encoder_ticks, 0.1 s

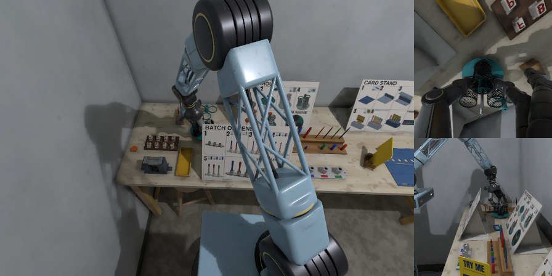R joints -31 42 0 102 -18 33 -4, 671 314 111, 14 -12 -98, 64 76 0, 44, tips 0 -35 176, 30 95 176, 0 32 178, -30 95 175. Torso joints 555. Camera 13 209 897, 59 4 -81, 7 -100 0
1693,2530,2046,3212,1846,2426,2002,44,0,-35,176,30,95,176,0,32,178,-30,95,175,555

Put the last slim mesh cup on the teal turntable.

1691,2534,2045,3214,1844,2421,2004,29,0,-28,174,30,95,175,0,21,175,-30,95,175,555
